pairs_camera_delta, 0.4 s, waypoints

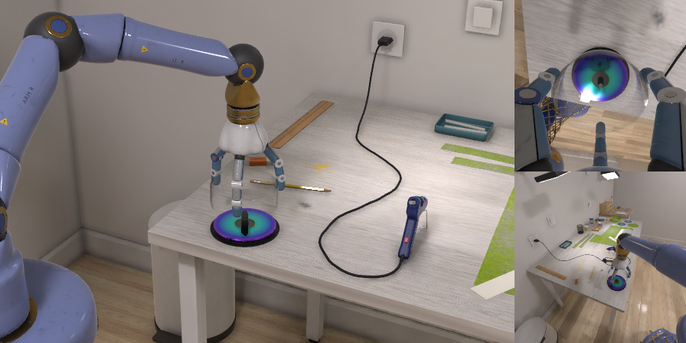R -24 35 1617, 0 88 47, 76 30 -57, 126, tips 0 -71 148, 62 35 148, -61 36 148. Camera 1614, 0 -89 -46

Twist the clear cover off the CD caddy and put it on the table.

position x=-34 y=-46 z=+100 rotation rx=+0.0 ry=-7.1 rz=-3.7 grip=-15 thumb thumb_x=+0 thumb_y=+31 thumb_z=+2 index index_x=-42 index_y=-24 index_z=-2 middle middle_x=+40 middle_y=-26 middle_z=-2
